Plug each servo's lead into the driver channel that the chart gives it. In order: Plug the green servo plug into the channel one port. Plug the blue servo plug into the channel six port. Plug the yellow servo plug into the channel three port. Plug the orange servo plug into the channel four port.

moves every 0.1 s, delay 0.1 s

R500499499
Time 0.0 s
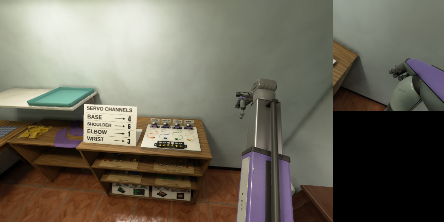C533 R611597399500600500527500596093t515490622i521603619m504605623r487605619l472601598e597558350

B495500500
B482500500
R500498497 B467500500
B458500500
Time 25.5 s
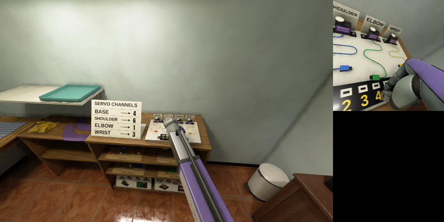C533 R522665409492600502576505565000t516541622i517554621m506536585r492532578l482532570e514616363

Rt500503499m500499498r500499496l501500498
Rl501500498
Rr500499497l501500498
Rt499503499m501499499
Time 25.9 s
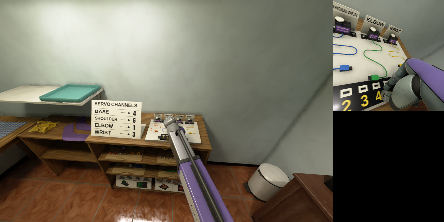C533 R522665409492600502576505565000t516541622i517554620m506535583r492531575l482532568e514616363

hold
Rm500499499
R501496499501499502500t499501499i499500500l500500501
R501491499502496504500t499496500i499505501m500500501r499500501l500500502
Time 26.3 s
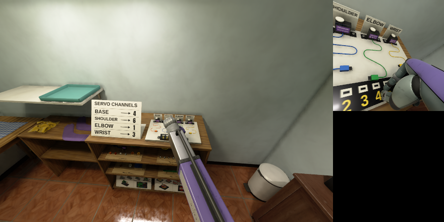C533 R522665409492600502576505565000t516541622i517554620m506535583r492530574l483532566e514616363

R501487501504490510500t499491500i498509502m500501503r499501503
R501487505506483517500t499491500i498510502l500501502
R501489508508477524500i499506501m500501503r500501502l500501502
R501491511510473528500t500497500l500501502
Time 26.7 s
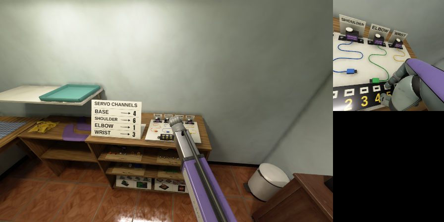C533 R522661410477597505564512576002t515532622i516563622m506536586r491531577l482532568e521613360

R501493513512472529500
R501495514512472530500
R502497511510477525500l500500501
R502499506508483519500
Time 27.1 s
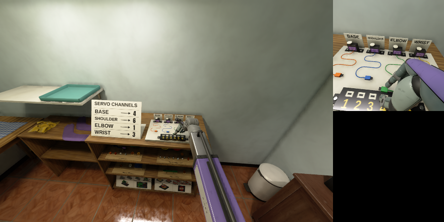C533 R520659415443582502527517595005t515531622i515564622m506536587r491532578l482532570e543616360

R502500502505490511500
hold
R501499499501499502500
hold
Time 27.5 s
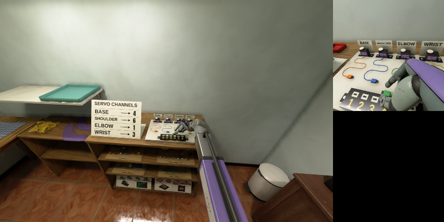C533 R520659416433574499513514598005t515530622i515564622m506536587r491532578l481532570e552621363

hold
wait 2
R500500499
hold
hold
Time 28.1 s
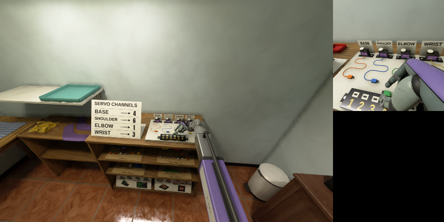C533 R520659416432573499513514598005t515530622i515564622m506536587r491532578l481532570e552622363

hold
R501502501496500501500
R502506503492500501500
R503511506487501502500
R503514506486501502500
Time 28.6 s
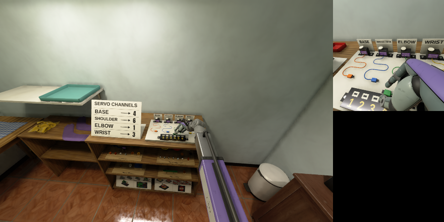C533 R520660417432573496513518597005t515530622i515564622m506536587r491532578l481532570e553622366

R503514504489501501500
R502511502
R501507500
R500503499500500500500
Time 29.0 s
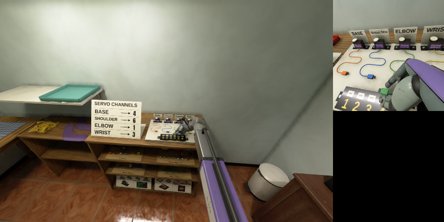C533 R521666418430570486514532594005t515530622i515564622m506536587r491532578l481532570e554624372

hold
hold
R501499499
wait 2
Rt500504500i500497500
R501498498t500505500i501495499
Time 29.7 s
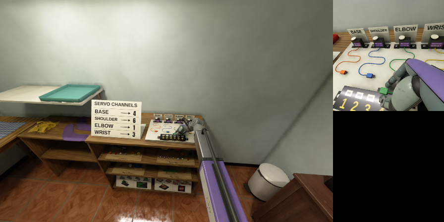C533 R521667418430570486514532594005t515530622i515564622m506536587r491532578l481532570e554625372

R501498497t500505500
R501498496t500505500i500497499
Rt501501499i500501500l501500500
R500498497t501501498i500499500m500499497r500499497l501500498
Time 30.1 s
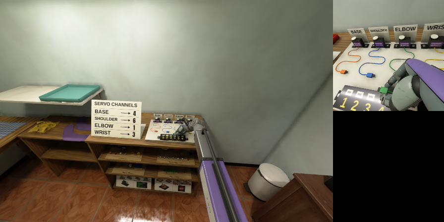C533 R521667418430570486514532594000t515535622i516561622m506536587r491532578l481532570e554625372

Ri500499500m500498496r500499496l501499497
Rm500498496r500499496l501499497
Rt499501500i500498500m500499496r500499496l501500498
Rl501500498
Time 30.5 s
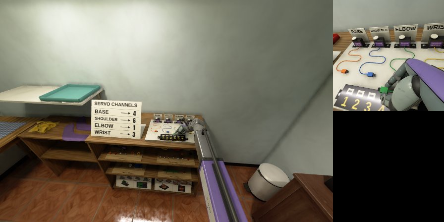C533 R521666417430570486514532594000t516535621i516561622m506535583r491531575l482531567e553625371

Rr500499497
Rt500503500i500497499m500500499
hold
R501499498
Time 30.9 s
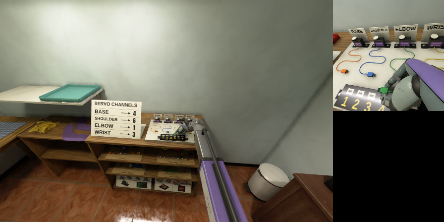C533 R520666417430570486514532594000t515535621i516561622m506534581r492530572l482531565e553625371

R501500498
R501501497
hold
hold
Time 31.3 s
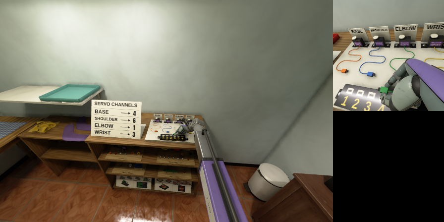C533 R521667417430570486514532594000t515536622i516561622m506534580r492530572l482531565e553625371

hold
Rt499504499i501493499
R500499499t500514494i503483495m500499499r500500498l501500500
R500498499t502525488i505472489m500499497r500500497l501500498
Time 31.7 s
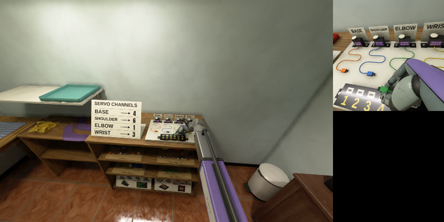C533 R521667417430570486514532594000t516536622i516560622m506534580r492530572l482531565e554625371

Rt502527487i505471488m500499496r500499496l501500496
R501497499t503526487m500499496r500499496
Rt504527486i505471487m501499496r500499496l501500496
Rt505528486m501499496r500499496l501500497
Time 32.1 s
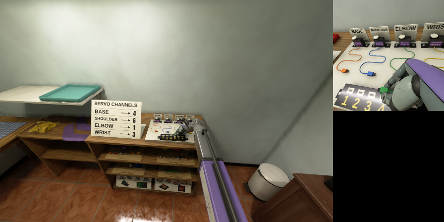C533 R521666417430570486514532594000t514537621i517558622m506533576r492529569l483531561e553625371

Rt505529485i505470486m500499496r500500496l501500497
Rt506529485m500500497
R500496499501499499500t506530484i506469486m500500497r500500497
R500491499504497497500t506531483i505469485r500500498
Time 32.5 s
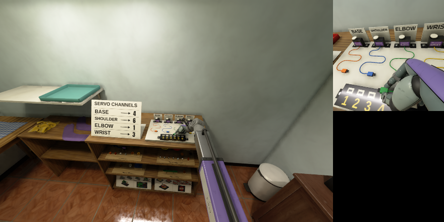C533 R521666417430570486514532594000t514537621i517558622m507532571r492529565l483531557e554625371

R497486498509491493500
R492484496515485487500
R488484495519480482500
R485485494523477479500
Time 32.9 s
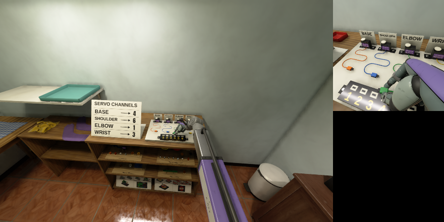C533 R519662416441580488504518598000t514537621i517558622m507532570r492528564l483531557e551621370

R484487494524475478500
R484489493525475478500
R484489493525475478500
R484490493525475478500t508531483i505469485
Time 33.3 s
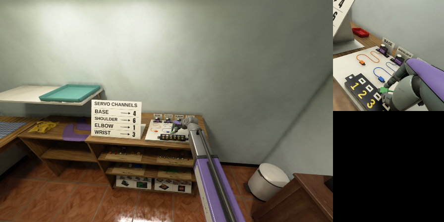C533 R514658415469595501473490596000t513537621i517558622m507532570r492528564l483531557e543616364

R482493494525475478500
R480497496524475478500
R479501497524475478500
R479502497525475478500
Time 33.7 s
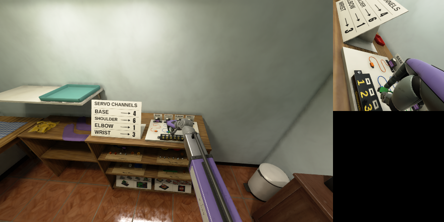C533 R507656414494596526439476575000t515537621i517558621m507532570r492528564l483531557e535616358

R479503496525475478500
R480503497525475477500
R482505498523476478500
R486507498521479481500
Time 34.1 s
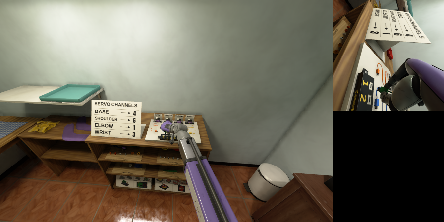C533 R500657415508582556412479543000t516537622i517558621m507532570r492528564l483531557e528620353

R490508498516484487500
R495509498510490492500
R499506499505495496500
hold
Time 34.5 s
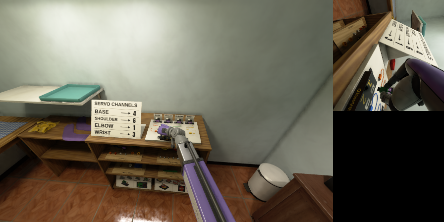C533 R496660415508569572403488522000t516537622i517558621m507532570r492528564l483531557e525626350

hold
hold
R501501499499498497500
R501502499499495495500
R501503499499494493500
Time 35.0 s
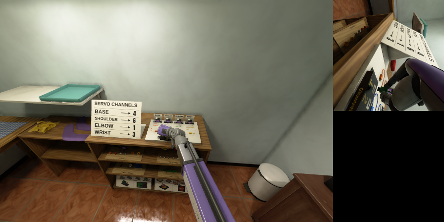C533 R496661415508568572403490520000t516537622i517558621m507532570r492528564l483531557e525626351

R501503499500494493500
hold
R500500499500498498500
hold
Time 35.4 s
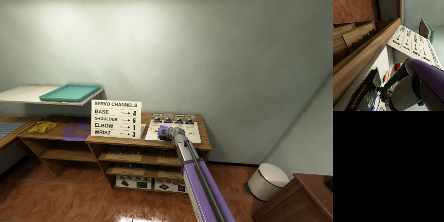C533 R496662415509568573401498513000t516537622i517558621m507532570r492528564l483531557e525626352

hold
hold
hold
R501500500499500499500
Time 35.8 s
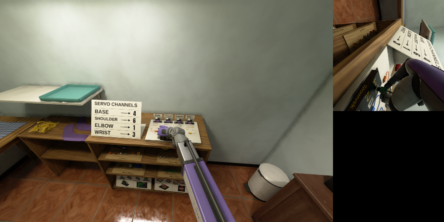C533 R496662415509568573401499513000t516537622i517558621m507532570r492528564l483531557e525626352

R501501500499500500500
R501502500500501502500
R502503499500501504500
R503503499500500504500
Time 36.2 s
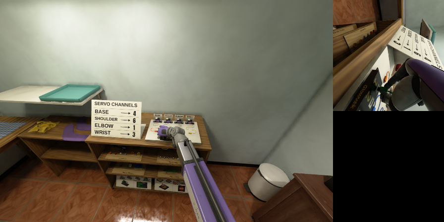C533 R496663415509569572401499513000t516537622i517558621m507532570r492528564l483531557e525626353

R502502499500500503500
hold
hold
R501502500500499501500
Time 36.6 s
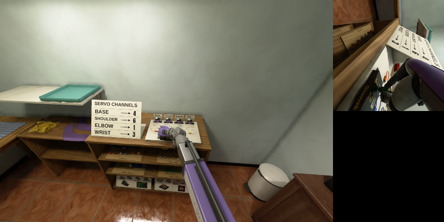C533 R496663415506569572401494514000t516537621i516558621m507532570r492528564l483531557e527627353

R502504499500499504500
R502506499501500507500
R503507499501500508500t505531483
R503507500501500507500
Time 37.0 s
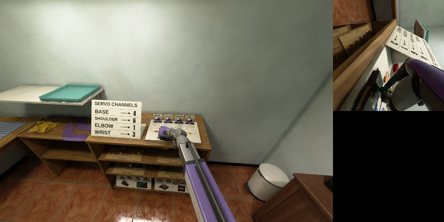C533 R497664415503569573401490513000t515537621i516558622m507532570r492528564l483531557e528629352

R503506500500500505500
R502506500500500503500t507529485
R502506501
hold
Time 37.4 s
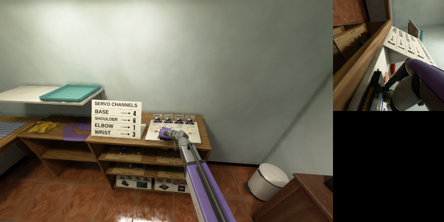C533 R497665415498568573402483513000t512540620i516560622m507532570r492528564l483531557e530632352

hold
Rt510526487
hold
R500502501499500495500
R497498501498500486500
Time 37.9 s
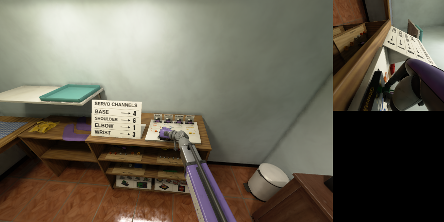C533 R497666415498568573403482513000t512540620i516561622m507532570r492528564l483531557e530633352

R496496501498500483500
R497496501499500488500t510527485i507466484
R499498501
R500500500t506530484i506468485
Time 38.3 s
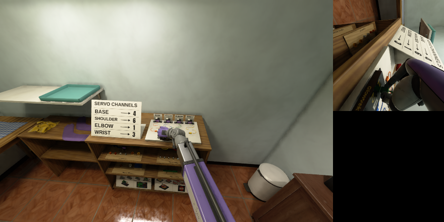C533 R494662419509569572401499514000t515538622i516558622m507532570r492528564l483531557e523625357

hold
hold
hold
R501500500t504518492i503482493
